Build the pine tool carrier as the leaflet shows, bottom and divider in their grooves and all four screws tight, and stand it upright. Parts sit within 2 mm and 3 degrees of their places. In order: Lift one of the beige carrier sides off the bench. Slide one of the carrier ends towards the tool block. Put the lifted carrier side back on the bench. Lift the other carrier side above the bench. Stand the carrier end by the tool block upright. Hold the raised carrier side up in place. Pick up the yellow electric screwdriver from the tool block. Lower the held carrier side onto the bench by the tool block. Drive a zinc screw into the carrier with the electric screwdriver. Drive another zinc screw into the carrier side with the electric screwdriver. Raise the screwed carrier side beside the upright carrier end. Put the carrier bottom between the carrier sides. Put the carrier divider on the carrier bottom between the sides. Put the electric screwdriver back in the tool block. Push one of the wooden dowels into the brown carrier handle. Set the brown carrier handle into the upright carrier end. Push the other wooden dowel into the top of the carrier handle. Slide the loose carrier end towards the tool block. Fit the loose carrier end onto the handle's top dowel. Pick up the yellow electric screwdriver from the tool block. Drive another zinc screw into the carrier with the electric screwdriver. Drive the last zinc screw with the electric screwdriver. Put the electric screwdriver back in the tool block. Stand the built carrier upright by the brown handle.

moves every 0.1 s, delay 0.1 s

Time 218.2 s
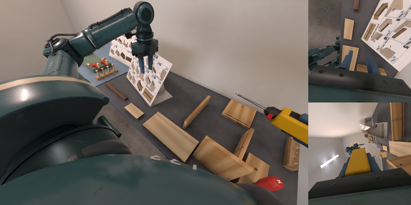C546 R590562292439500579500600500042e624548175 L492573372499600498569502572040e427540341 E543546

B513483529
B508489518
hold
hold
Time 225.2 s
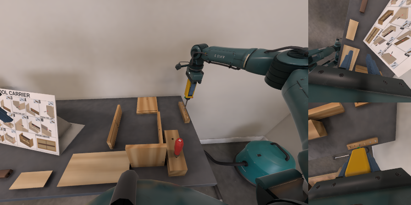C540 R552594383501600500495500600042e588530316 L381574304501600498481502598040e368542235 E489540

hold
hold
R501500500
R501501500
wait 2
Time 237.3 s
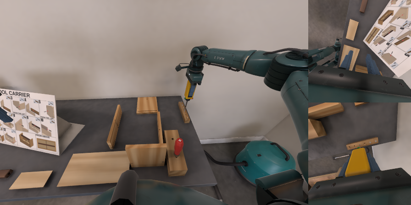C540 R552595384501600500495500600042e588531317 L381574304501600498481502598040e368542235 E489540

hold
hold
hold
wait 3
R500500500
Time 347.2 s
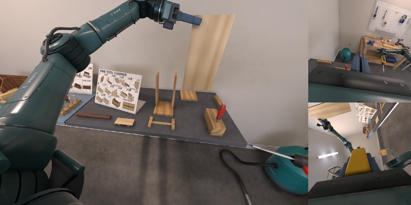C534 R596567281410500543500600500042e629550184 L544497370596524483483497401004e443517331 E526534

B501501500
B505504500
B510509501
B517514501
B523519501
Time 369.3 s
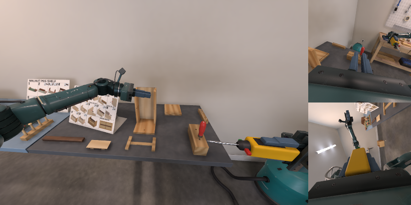C529 R576569306401500514500600500042e637552224 L499557372596524512513497401011e400547304 E509529

B497495502
hold
hold
hold
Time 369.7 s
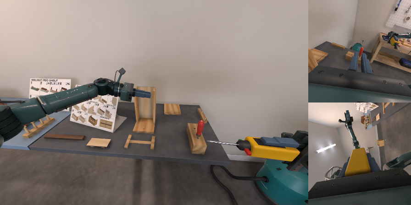C529 R576569306401500514500600500042e637552224 L499557372596524512513497401011e400547305 E509529

hold
hold
hold
E503501
E519507
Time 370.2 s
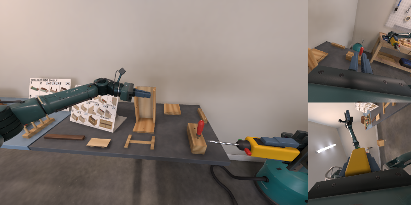C529 R576569306401500514500600500042e637552223 L499557372596524512513497401011e400547305 E509529

E541516
E557523
E553522
hold
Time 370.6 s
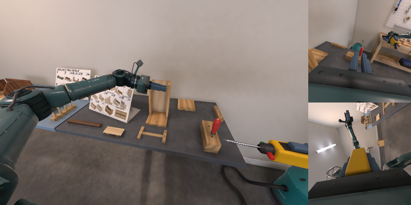C533 R590567291406500533500600500042e633550198 L526555370597524493494497400011e417546324 E520533

hold
hold
hold
hold
hold
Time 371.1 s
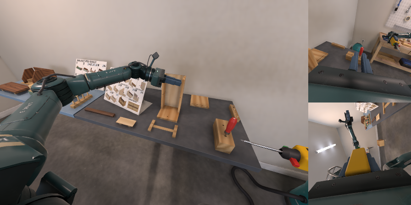C534 R593567286408500538500600500042e631549191 L534555369596524488488497401011e422545328 E523534

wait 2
L499504502498498500500
L498511505494494500500
L495519509490490501500e493510497
L492526512486487501500
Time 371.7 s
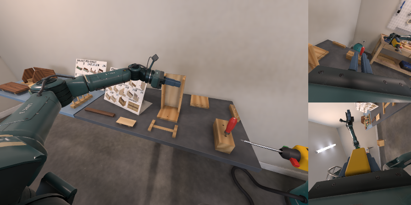C534 R593566286408500538500600500042e631549191 L533559371597524494496489401011e420547328 E523534

L489533515482483500500e487517493
L485540516479479500500e484521490
L480545517477475499500
L474548516475472497500e479521485
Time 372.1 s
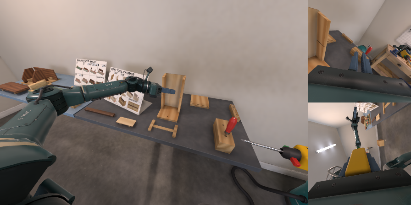C534 R593567286408500538500600500042e631549191 L527576379596525516525460412011e414555324 E523534

L468550513474471494500
L462548510474469492500
L456546507475468490500
L452543503476468488500e476515475
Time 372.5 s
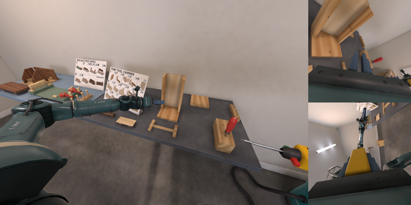C534 R593566286408500538500600500042e631549191 L511596384584526547550428451011e404563315 E523534

L449538498479469486500
L447529494482469484500e477503476
L447524489484470483500
L450515487488473482500
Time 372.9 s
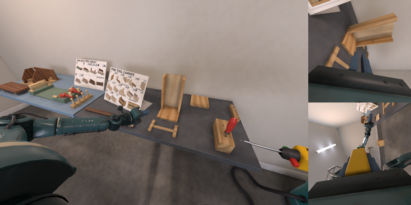C534 R593567286408500538500600500042e631550191 L488610381562527573543410496011e394565304 E523534

L453511485491476483500
L459505486494479484500
L464502486496482485500
L470500486498485487500
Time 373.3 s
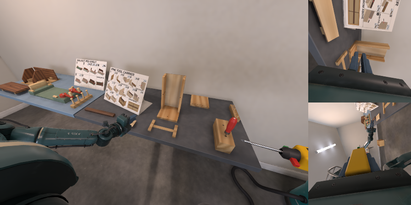C534 R593567286408500538500600500042e631549191 L469614375543523588518403516011e388563297 E523534

L476498488499489489500
L484498492499492492500
L490499496500495496500
L496499498
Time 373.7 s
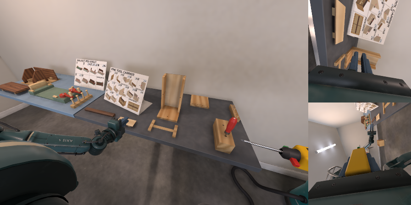C534 R593567286408500538500600500042e631549191 L461613371533519592504402519011e386561295 E523534

hold
hold
L499504501500500500510
L497507501
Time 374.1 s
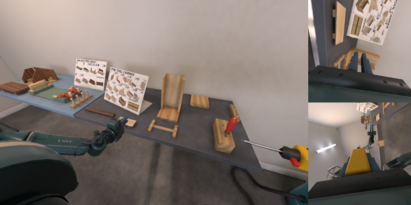C534 R593567286408500538500600500042e631549191 L461613371533519592504402518017e385561294 E523534

L492513502
L488518503
L483525504499500499500
L480529506
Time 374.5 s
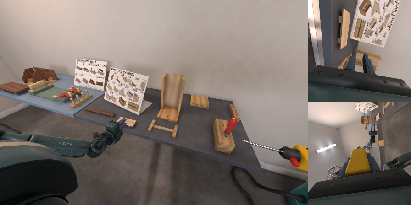C534 R593567286408500538500600500042e631549191 L456621372533519592503402519021e386563294 E523534

L481529506500499500500
L485527506
L489523507
L493518508
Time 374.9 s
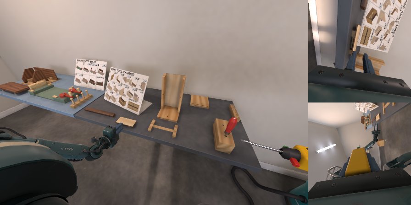C534 R593567286408500538500600500042e631549191 L449632375533519593503402519021e388568294 E523534

L496513507
L498508506
L499504504
L500503502
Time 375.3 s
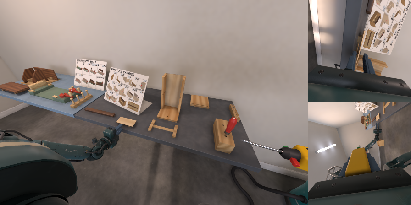C534 R593567286408500538500600500042e631549191 L448636378533519593503402519021e389571295 E523534

hold
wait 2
L499499500
L500497501
L500497502
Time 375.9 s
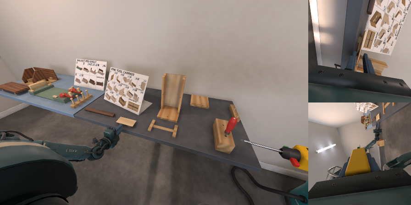C534 R593567286408500538500600500042e631549191 L448637378533519593503402519021e389571295 E523534

L501498504
L501500505
L502500506e503500505
L502500505
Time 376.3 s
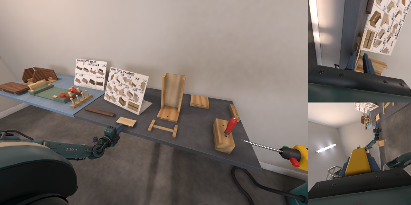C534 R593567286408500538500600500042e631550191 L449636380533519593503402519021e390572296 E523534

L501500503
L500501501
hold
L500501501
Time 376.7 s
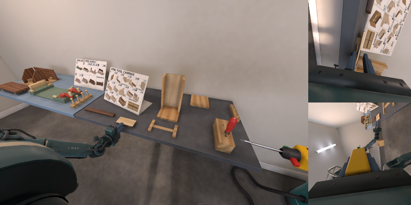C534 R593566286408500538500600500042e631549191 L449636381533519593503402519021e390572297 E523534

hold
L500501501
hold
L501501501
hold
L500500500
hold
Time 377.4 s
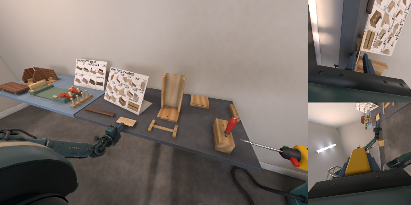C534 R593566286408500538500600500042e631549191 L449636381533519593503402519020e391572297 E523534

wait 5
L501500502
L501500504
L501500505
L501501505
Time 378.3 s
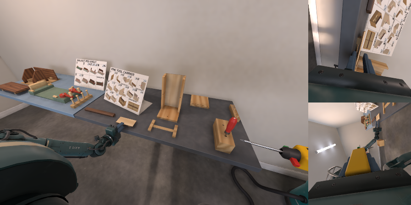C534 R593566286408500538500600500042e631549191 L449636382533519593503402519020e391572297 E523534

L502501506
L500500500
hold
hold
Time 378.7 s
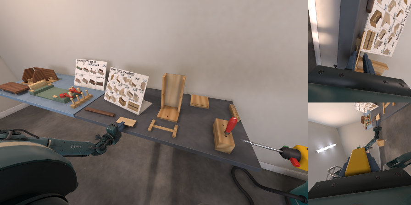C534 R593566286408500538500600500042e631549191 L450636383533519593503402519020e391573297 E523534

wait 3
L499500500
hold
L500500501
L501500503
L502500504
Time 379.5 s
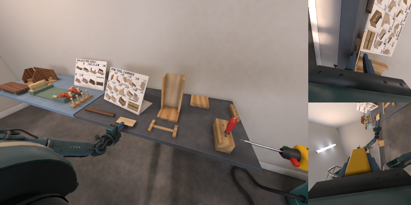C534 R593566286408500538500600500042e631549191 L450636383533519593503402519020e391573297 E523534

L502500504
L501500503
L501500503
L501499502
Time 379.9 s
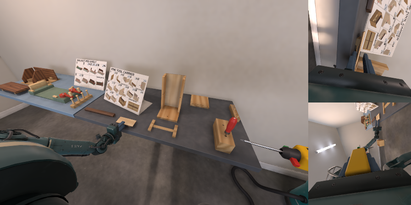C534 R593566286408500538500600500042e631549191 L450636385533519593503402519021e392573298 E523534

L502499502
L501500503
L501501504
L501500504
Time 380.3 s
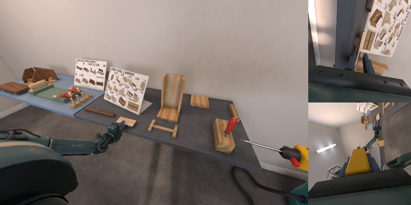C534 R593566286408500538500600500042e631549191 L451636386533519593503402519021e392574298 E523534

hold
hold
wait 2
L500499500500500500494
L499498500
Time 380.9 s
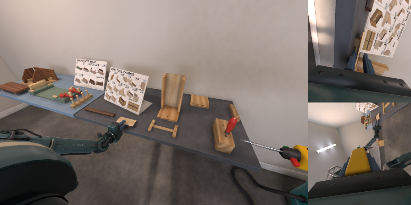C534 R593566286408500538500600500042e631549191 L451636387533519593503402519021e393574298 E523534

hold
hold
L500500500500500500496
hold
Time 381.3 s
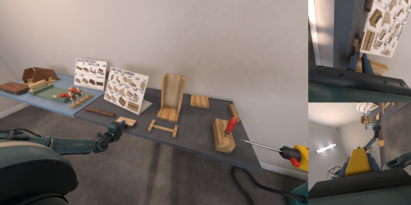C534 R593566286408500538500600500042e631549191 L451636387533519593503402519011e392574298 E523534

L501499500500500500489
hold
hold
hold
